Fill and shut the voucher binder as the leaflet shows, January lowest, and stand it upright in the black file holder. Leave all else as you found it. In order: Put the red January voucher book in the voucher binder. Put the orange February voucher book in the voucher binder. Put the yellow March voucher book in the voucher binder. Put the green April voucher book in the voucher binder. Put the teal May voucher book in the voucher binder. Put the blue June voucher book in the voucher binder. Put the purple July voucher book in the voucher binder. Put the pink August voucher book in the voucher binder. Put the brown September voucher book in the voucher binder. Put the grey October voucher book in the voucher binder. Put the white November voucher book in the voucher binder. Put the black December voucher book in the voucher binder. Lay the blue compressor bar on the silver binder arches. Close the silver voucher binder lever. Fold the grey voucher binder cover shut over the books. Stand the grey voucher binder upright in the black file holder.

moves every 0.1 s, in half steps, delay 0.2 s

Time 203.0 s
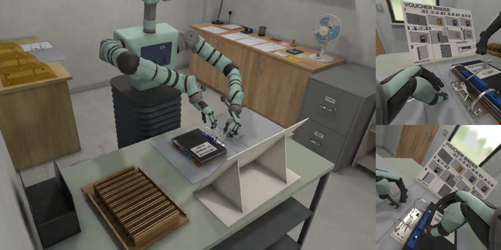C532 R530670531521598501557488419050t513508605i518571605m503570605e446598522 L553691541443571459441499581013t513474605i518448605m504447605e568652651

R521514528
R499514529
R481508532
R476508530
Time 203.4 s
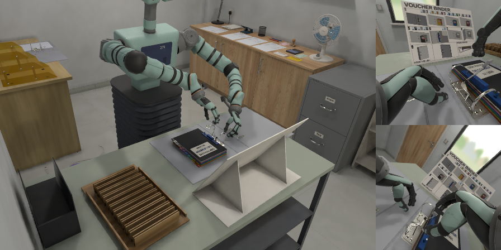C532 R533671539522597495559482421049t513508605i518570605m503570605e452599525 L554691541443571459441499581013t513474605i518448605m504447605e568652651

R476514528
R478518531e509508505
R478522529499500502500m501499500
R479524527
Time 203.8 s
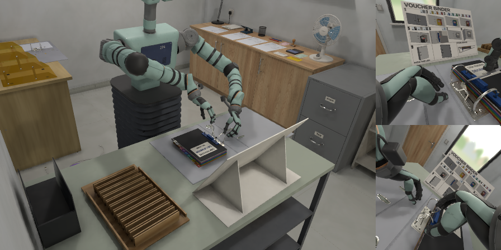C532 R529674545523597495559482421050t513508605i518571605m503571605e453600526 L553691541443571459441499581013t513474605i518448605m504447605e568652651

R479528525500500500500m501498500
R483530522
R486530519i500498500m500496500
R486530517m500495500
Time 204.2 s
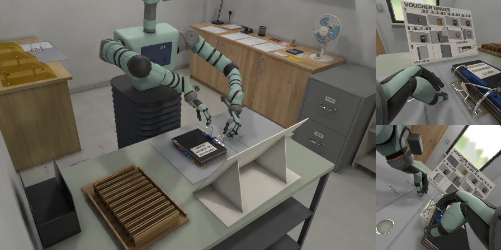C532 R525680550522597494559482421051t513508605i518571605m504573605e455603527 L554691541443571459441499581013t513474605i518448605m504447605e568652651

R489530513i500499500
R491528510m500493500
R493524508e496534499
R494520506m500492499e492536498
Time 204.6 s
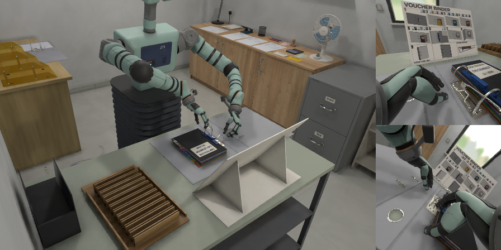C532 R523687553522597494559482421051t513508605i518570605m503574606e456609527 L554691541443571459441499581013t513474605i518448605m504447605e568652651

R495514503m500494499e492528498
R497506501m500501500
Rm500503500
Rm500504500
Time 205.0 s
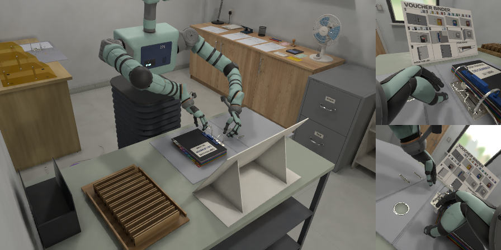C532 R522691554522597494559482421047t513508605i518570605m504566605e456615527 L554691541443571459441499581013t513474605i518448605m504447605e568652651

hold
hold
R496472499 L495492528496494501500t500494500i500505500m500504500
R498444493 L492486558492488504500
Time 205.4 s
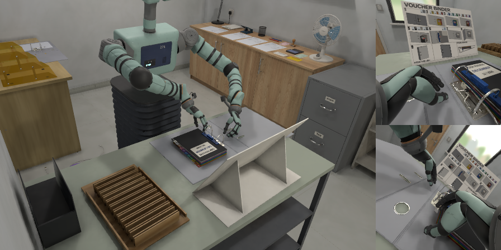C532 R523691554522597494559482421049t513508605i518570605m504570605e455616527 L554691541443571459441499581013t513474605i518448605m504447605e568652651

R505436483 L488480582487482508500t500494500i500506500m500505500
R517442468 L485478600484478510500t500494500i500506500m500505500
R527470454e493474496 L485478606482478509500t500494500i500506500m500505500
R530502451 L485480606482478509500m500505500
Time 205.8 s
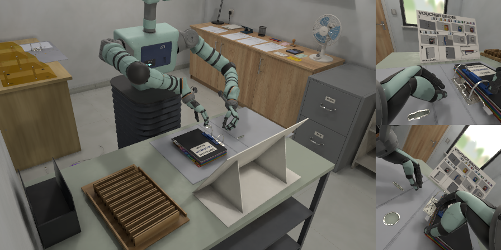C532 R525679550522597494559482421049t513508605i518570605m504570605e452608525 L552687557446564446431503572002t513467605i518454606m504452605e564659672

R519520468 L485480606482476509500t500497499m500501500
R501528490500500500500 L483482606482476509500t501492497i499507498m500502499
R491522508 L481488605482474511500t500496499i500504499m500500499
R486510517 L479496605479472512500t500495499i500504499m500501500
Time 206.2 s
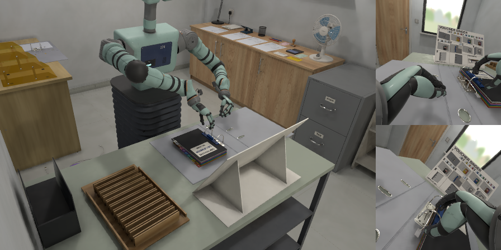C532 R529682543521598495559483421049t513508605i518570605m504570605e452608525 L550683577452554431420506560000t513465605i518456606m504456605e553664692

R486502517 L477506600478472510500t501496499
R486498519 L477514591478470510500
R480498523 L477520585479470512500t501497499i499503499
R475498532 L476524583477470512500
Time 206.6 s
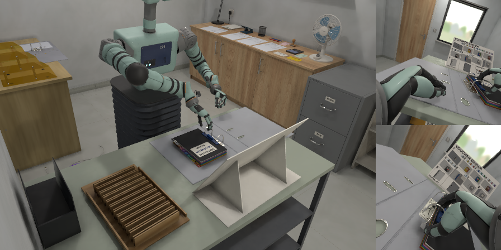C532 R527685547522597494559482421051t513508605i518572605m504570605e453611525 L545684602467537413408507538000t512464605i518457606m503456605e517667719

R473498538i500497500e509500505 L478538575478470510500
R473496540i500496500 L481556559480472510500
R474498536 L490576530484478510500
R478498531i500496500e499518502 L500588500487484506500
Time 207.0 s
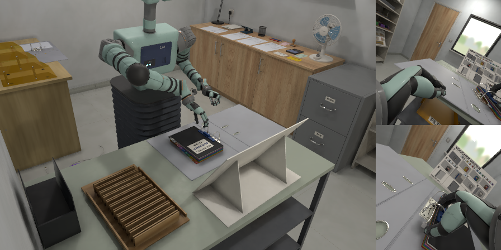C532 R522685553522597495559482421051t513508605i518572605m504571605e453612525 L542690616483523404402504519000t512464605i518457606m503457605e495664724

R483498522i500496500e494524498 L503566470492490504500
R489496513e494520498 L501536450497494501500
R495496503i500496500 L501514450
R501488496 L501500458
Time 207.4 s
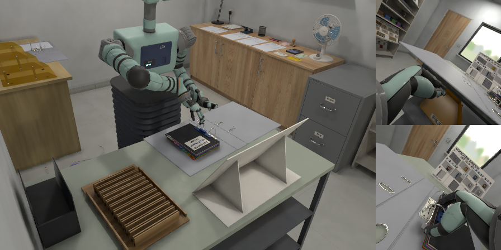C532 R518685559521598495559483421050t513508605i518571605m504571605e453615526 L542706613492513401400500508000t512464605i518457606m503457605e486670715

R501468496 L499496477
R501452496
R501464498i500499500
R500484500i500502500
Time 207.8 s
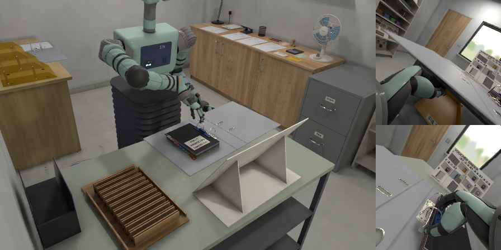C532 R518680558521598495559483421048t513508605i518568605m504570605e453614525 L543707606493514401400501507000t512464605i518457606m503457605e485676707

Li500502499
hold
Ri500501500 Li500503499
Lt500496498
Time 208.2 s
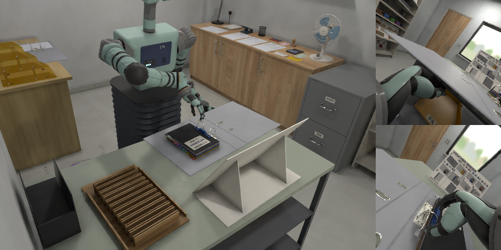C532 R519677558521598495559483421049t513508605i518569605m504570605e452611525 L543707606493514401400500507000t512464605i518457606m503457605e485676707

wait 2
Li499504498
R498496499t500502500i500498500m500498500 L496498501500498500500t501496498m500501499
R494486487504500495500t500505500i500495500m500495500 L486494504499492502500t501495499
R487474475509500490500 L474488509499484502500
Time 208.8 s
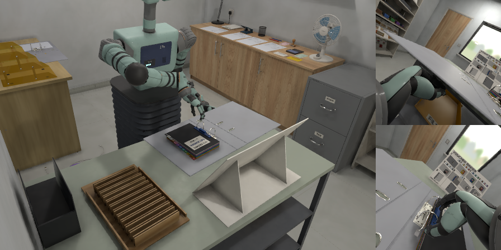C532 R519677558521598495559483421049t513508605i518570605m504570605e452611524 L543707606493514401400500507000t512464604i518457606m503457605e485676707

R479464460514500483500t500505500i500495500m500495500 L479474508500486500500
R473454445517502478500t500504500i500495500m500495500 L491458503t501496498
R473448439520502477500t500504500i500495500e394474464 L497444501i500504499
R474446437522500476500t500504500i500495500m500496500e392472476 L499432497500502500500i500504499
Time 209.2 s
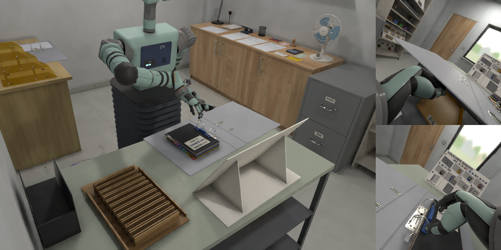C532 R516671551531595502557484420039t513513605i518564605m504565605e443609520 L539703607502514401400500498000t512463605i518457605m503457605e475674704

R475444440521500475500t500504500i500495500m500496500 L503426484504516499500
R476444442521502475500t500505500i500495500m500496500 L508422469509532499500
R484446451523502474500t500505500i500495500m500496500 L507424458511542497500t501494498i500505498
R494448460523500474500t500505500i500495500m500496500 L503426451511544497500t502486495i499509496m500503498
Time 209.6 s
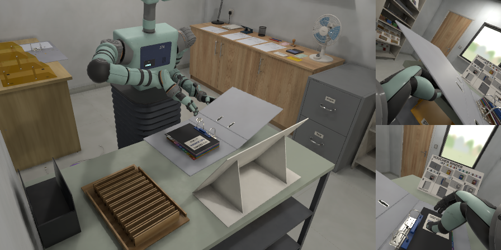C532 R510658536550585519553487416028t513518605i518557605m504559605e414603513 L539687603489518402401499511000t512464604i518457605m503457605e482673710

R503450470521500475500t500505500i500495500m500496500 L495434444511544497500t503480491i498513494m500505497
R509452480521502475500t500505500i500495500m500496500 L487442437510546495500t503481492e676492476
R514456490521502475500t500505500i500495500m500496500 L479456434511544493500m501505498e668480459
R520456498520500477500t500505500i500495500m500496500 L474468435511542493500e650472443
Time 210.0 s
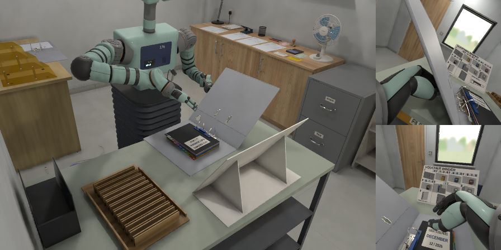C532 R511647529565569531551492414017t513524605i518552605m504555605e402602514 L538673591458527413410499544000t511460603i519459605m503457604e518674710

R521458500520500477500t500505500i500495500m500496500 L472478436509542492500e637464432
R523458501520502477500t500505500i500495500m500496500 L471484438509540492500
R522458503520502477500t500505500i500494500m500496500 L474490443509530492500t503491496i498507497m500504498
R520460502517500478500t500506500m500495500e507536498 L473494447507518492500t501499500i499501500m499500500
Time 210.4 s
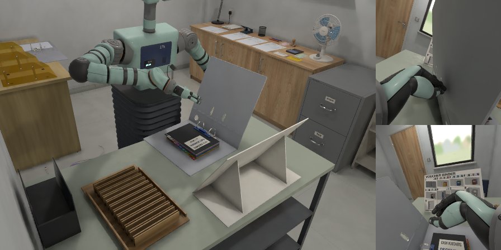C532 R516638529574554540549496413007t513529605i518547606m504551605e401604514 L532669579437535430426500567000t511460603i519460605m504457605e542669699

R514470502514500483500t500506499m500495500e503538499 L467496458507510492500t501500500i500501500
R510478503510500488500m500495500e504530499 L466500468507504492500t501499499
R503486503504502493500i500497499m500499500e504518499 L468502475506500494500
R499496502t501507498i499494498m500499499 L474506481504500495500t501499499i500502499
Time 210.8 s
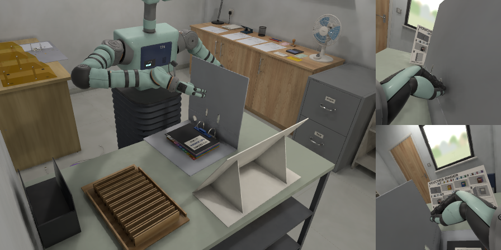C532 R521631529581538545549500413000t513534605i518543606m504545605e402610514 L526669568431543441435500576000t511462604i519457606m503456605e553667684

R493500496t500505499i499496499m500501500 L497524489503500497500t501498499
R485504487497500501500 L520542496
R476510478496500505500 L522552505501500496500
R467516471496500505500m500499500 L513554511504500493500t501497499
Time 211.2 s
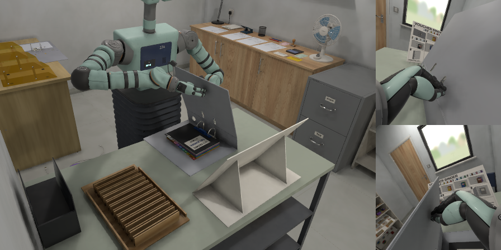C532 R520630528582536545548500412000t512535605i517542605m504544605e402612514 L523674564433547442435499576000t511463603i519460605m503456605e551671678

R460526462496500507500i500497499 L506542508507500492500m501501500
R453534456494500511500 L503526505507500490500
R453544451494500511500i500498499 L501516503507500492500
R453554451494500511500t501504498i500498499 L501512503
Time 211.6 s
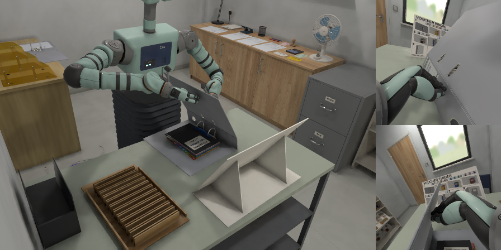C532 R513636520580542543548500412000t512535605i517542605m504544605e395610515 L526684565435552444435500576000t511463603i519460605m503457605e550671680

R452562453494500511500 L501510503503498497500
R454568454494500511500 L501510503
R456576454494500513500t501505498 L499508502503500499500t500497499
R461586458494500513500t502516494i499492497m500496498 L499506502i500499501
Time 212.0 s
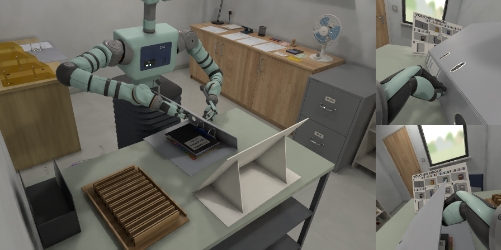C532 R502649509576550542548500412000t511534604i517541605m504543605e387609517 L527688566437556446434500575000t511464604i519460605m504457605e550671680

R469588465492500512500t504528487i498484492m500492496 L501502503501500498500
R475584473493500510500t506534480i498479488m501490494
R481576479494500511500t507532481 Lt500498499
R488570486495502509500t507525486i498484491m502492495
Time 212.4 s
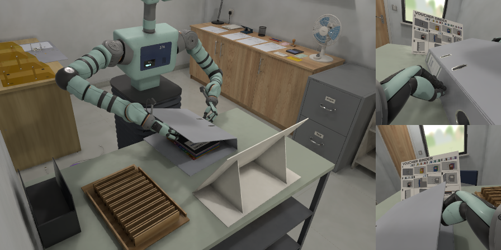C532 R494669499571559539548500413000t510539603i517539604m503543605e385615518 L527690566438557446434500575000t511463603i519458605m504457605e549672680

R494562492496502507500t507524485i498484490m503491495
R499554496496500507500t506522486i498486491m503492495
R503544499496500507500t506522486m502490494
R500534500i498487492
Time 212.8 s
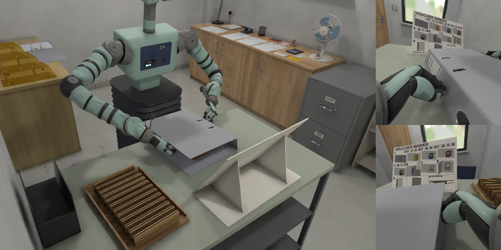C532 R492687496567565537549500413000t511545601i517535602m504544605e388625518 L527689566438557446434500575000t511463603i519458605m504457605e549672680

R490520493t504515492i499492496m499492496
R478502483499500504500t503508497i499497499m497494498 Li500502499
R476486476495498509500t503510495i499495498m498492497
R483472476489496513500t505513493i499493496m500491496
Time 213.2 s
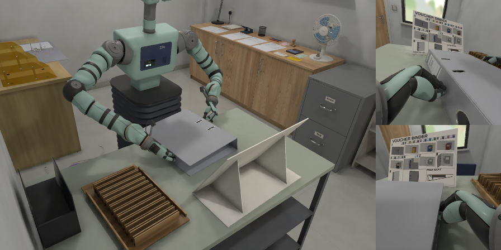C532 R490692494565566536549500413000t511545601i517534602m505546605e389629519 L527690566438557446434500575000t511463603i519458605m504457605e549672680

R496456480484494522500t506516491i499490494m501490495
R509440484479492533500i498490494m500491496 Li499501500
R518438489475490538500t506523486i498486492m500489495
R525446500473490538500t505522486e602372501
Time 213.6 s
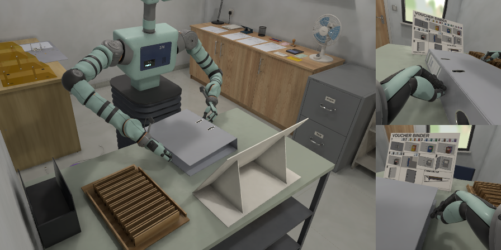C532 R488686489555577532552499415000t511544601i517535603m504545605e392615516 L527689566438557446434500575000t511463603i520459605m504457605e549672680

R540466519473490538500t504515492i500491496m501493497e612398511 Lt500497499i499502499
R551488537475492538500t502499501i501501500m502499500e612436517 Le499494497
R542508539482494530500t501496503i502502500m502500500e585476510
R525522527488496517500t501493504i503504500m502500500e551506504
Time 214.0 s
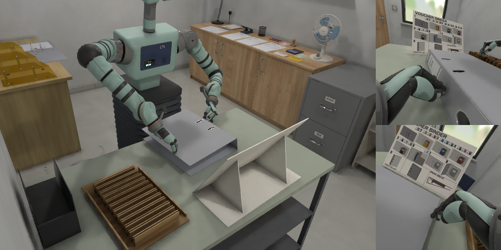C532 R494677490529594518559497419000t510546600i516536603m501543605e411590516 L527689566438557446434500575000t511463603i519458605m504457605e549671680

R514530515489496513500t500495503i502503500e532524498
R506538508488494517500e530530497
R505536506488496517500t498495502i502501501e528528498
R505528506489496513500t498492502i502503502e527524500
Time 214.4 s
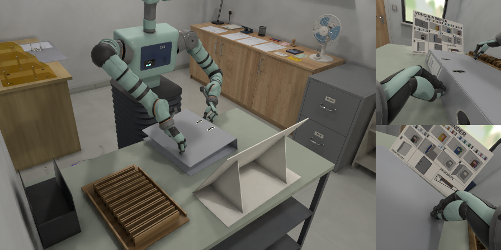C532 R499684494514599509562499421000t512546602i519538603m503544606e424589517 L527690566438557446434500575000t511463603i519458605m504457605e549672680

R503520505493496510500e523518501
R501512504495498509500t497491502i501503501m500499500e516514501
R501504504496498507500e506510500
R497500501496498505500t497495501i501500500m500498499
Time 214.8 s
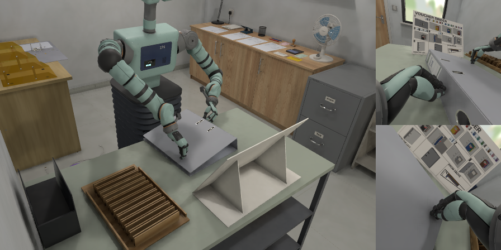C532 R500690495503600503564500423000t512545602i521540604m503544606e429594517 L527690566438557446434500575000t511463603i519458605m504457605e549672680

R492494487497500503500i501501501
R484486470i501501501 Lt500498499
R475492454m500499500e471508493
R468504443e470524490
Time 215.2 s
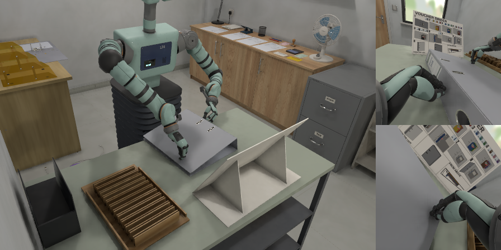C532 R499690492500600500565500424000t512544602i521539604m503543605e430595517 L527690566438557446434500575000t511463603i519458605m504457605e549672680

R477518461
R491526489
R503522505
R506510506
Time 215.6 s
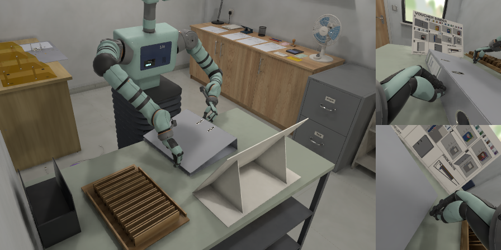C532 R494692483500600500565500424000t512544602i521539604m502543606e425598515 L527689566438557446434500575000t511463603i519458605m504457605e549671680

hold
hold
R501498504
hold
hold
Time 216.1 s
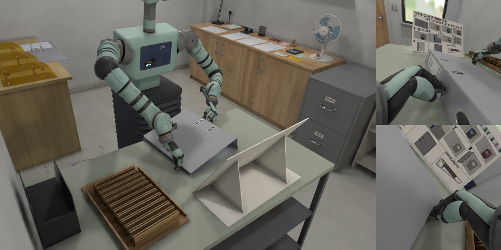C532 R495695483500600500564500424000t512544602i521538604m502543606e426601515 L527689566438557446434500575000t511463603i519458605m504457605e549671680

hold
hold
Rt497496501i502502501
hold
hold
Rt496493502i501504501m500501500
hold
hold
Rt497497501i501501501m501500500
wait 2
Rt497494502i501503501
Rm500501500
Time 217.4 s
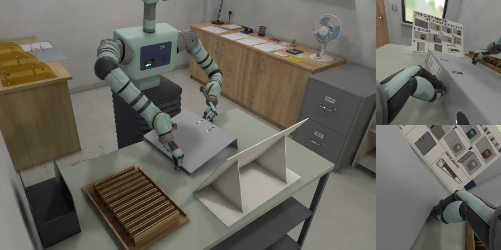C532 R495695483500600500564500424000t512543602i521539604m503543606e426601515 L527690566438557446434500575000t511463603i519458605m504457605e549671680

Rt497494501m499501500
Rt497494501
hold
Rt497495501i501502500
Rt498496501i501501500
hold
R503496505t498498500i501501500m500499500 Li500501500
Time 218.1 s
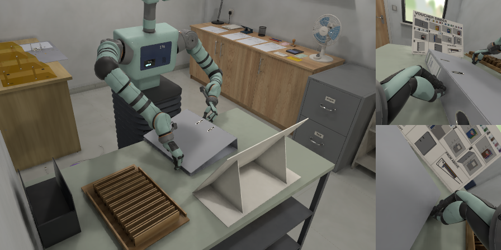C532 R495695484500600500564500424000t511542602i521539604m502543606e426601515 L527690566438557446434500575000t511463603i519458605m504457605e549671680

R506496508m500499500 L497496501t500504501i500496501m500496500
R513496511500498500500m501500500 L496496505t500512501i501489501m500491500
R531498514498494499500t498498501m501500500 L498498514501504496500t500516501i501484501m500486501
R547498517495490496500m500501500 L501498523502506494500i501485500m500490500
R559496519495488496500 L504498528504508495500i500482500m500494500
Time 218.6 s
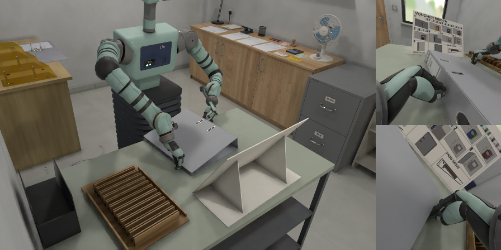C532 R496695484500600500565500424000t511542602i521538603m502543606e427602515 L527689566438557446434500575000t510467604i518459605m504453605e549671681

R565496521492488498500 L503498530504508493500t501503500i500484500
R570496522492486498500e554516515 L500498532504510493500i499487500
R574498524493482496500i500501501e559518519 L498496533505510491500t501500500i499490500
R578498527491482495500e554520521 L494496532505510491500i499493501
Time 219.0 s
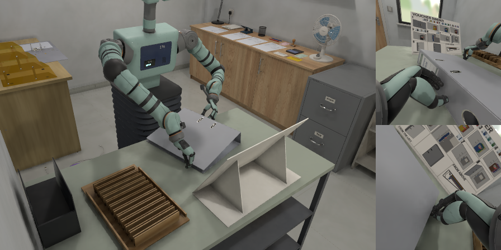C532 R508695487502600496571496429000t511542602i521539603m502544606e434605517 L528689572438561451438501579023t511479604i518444604m504443605e553667685

R577496529489482494500m500499500e553524523 L490498530505512491500t501499500
R577496529489480494500e552526527 L486498529506512489500i500497502
R574496530491480495500e552526529 L483496526506512489500i500499502
R571498529491482495500e547526532 L481498521507512492500i500500502
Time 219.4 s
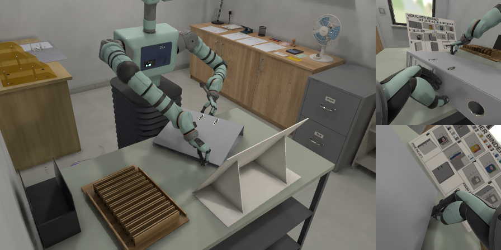C532 R525695491505599490579490440000t511542602i521539604m502543606e446608521 L527689580439567458445502583026t512479604i517438604m504443605e557661690

R565498527490482493500e547526532 L476498517507514492500i500502501
R561496526490480493500e542524532 L473496512506514489500
R555496526491482495500 L470496507506512489500i501503500
R548498526491484495500 L468496502507510492500
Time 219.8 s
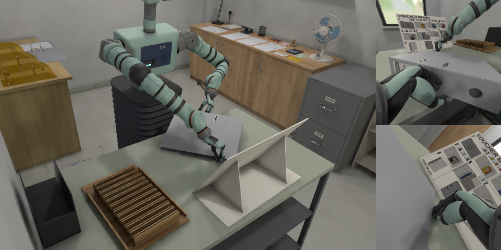C532 R542695498511598484587482454000t511542602i521539604m502543606e459614529 L523689585441574468454502589025t512479604i517439606m504443605e560657690

R545498525491484495500 L467494498504510493500i501502500
R537496522491484495500 L468496494504510493500
R531496520493486496500 L469496492504508493500i500501499
R526498519495488496500 L471496493504508493500i500501499m500498500
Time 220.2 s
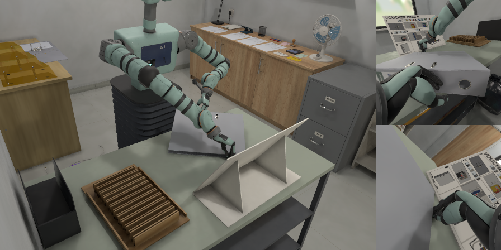C532 R552695502516597480591478465000t511542602i521539604m502543606e464617534 L517689586443578474460501592023t512479604i518441606m504444605e560658687

R519490514495492496500 L478490495
R507470504499498497500i500500499e504488501 L496470505501504503500
R493448496504504499500e490462484 L519450514501504509500m500498500
R472430497508510501500e468440462 L543440518501506515500m500499500
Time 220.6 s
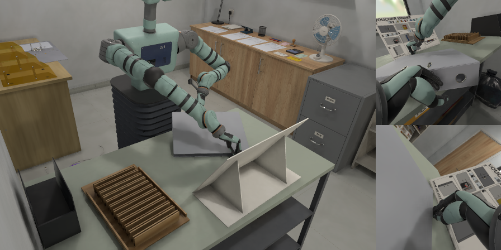C532 R559695505520595477593475474000t511542602i521539604m502543606e468620539 L512689585446582479465500594023t512479604i518443605m503444605e560661682

R448432504512514502500 L565442514500506519500m500501500
R422456513514516502500 L585462502500504519500m500501500
R405482522514516502500 L598484489501504517500
R402492525513516500500i499500500 L604494485501504517500
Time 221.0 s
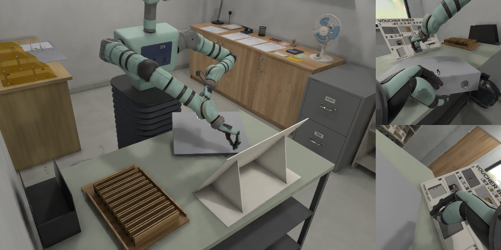C532 R554682505518597481591476467000t511542602i521539603m502543606e461608531 L521677588437576482468496595024t512479604i518443605m503442605e569643687

R402496525513516500500 L605496485499502516500e504498495
R402496525514516502500 L603494487499502516500e498526487
R402498525514516502500 L600494488501504517500
R402496525514514502500i500499500e432484483 L600494490499504516500
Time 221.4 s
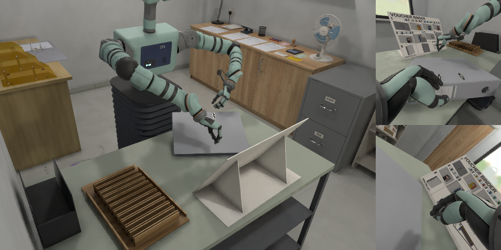C532 R533679510517598488586480454000t511542602i520540603m502543606e442603519 L544675585427567484471492595023t512479604i518443605m503443605e573633687

R400498525514514502500e430480488 L599496487499504516500
R400498525514516502500 L599498485501504517500
R402498525516516503500 L592506487501504515500e498536420
R402500525516516503500 L573528490501504515500e489550415
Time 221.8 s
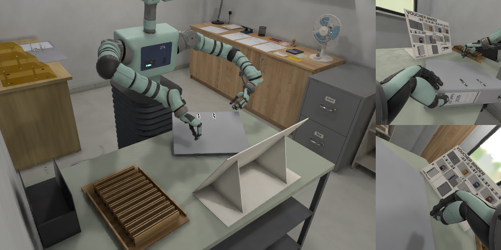C532 R512679515515599495580485442000t511542602i520539604m502543606e425600515 L567674583418556486476489596023t512479604i518443605m503443605e573639680

R402500523514516502500 L549548492501504515500e483548415
R407504521514516502500 L520560496502504513500e478544426
R419510518513516504500 L498560499503502509500e474538443
R442520511511514504500 L481544500503502505500e476532469
